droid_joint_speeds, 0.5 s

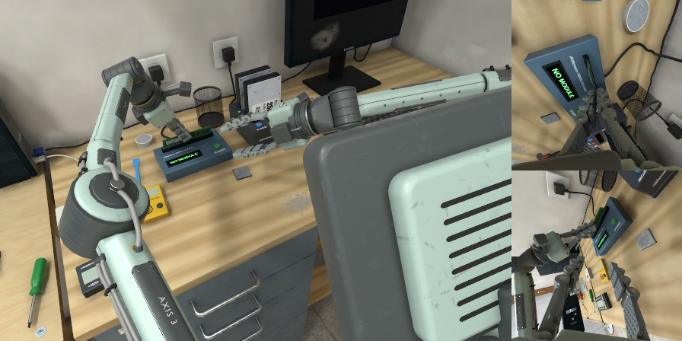R joints 115 45 -107 117 -119 34 -27, 625 -5 143, 67 57 -48, -46 -19 -87, 50. L joints 108 10 -121 35 -39 68 -77, 800 64 76, 25 -41 -88, 96 0 28, 2. Torso joints 205. Camera 97 219 579, 66 -33 -68, -48 -88 -4

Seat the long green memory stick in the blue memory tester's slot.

[0.00, 0.00, 0.00, 0.00, 0.00, 0.00, 0.00, 0.57, 0.00, 0.03, -0.01, 0.06, 0.01, -0.05, 0.00, 1.00, 0.000]
